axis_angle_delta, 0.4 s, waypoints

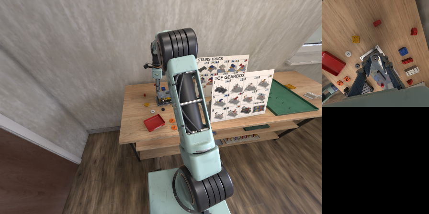R 622 58 102, 0 1 -100, 97 -23 0, 32. Base. Head -8 48. Camera -2 124 604, 66 -9 -74, -14 -99 0

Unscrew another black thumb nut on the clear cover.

position: 0.0 0.0 0.0; rotation: 0.00 0.00 -1.00 44.6
head: 0.2 -0.1
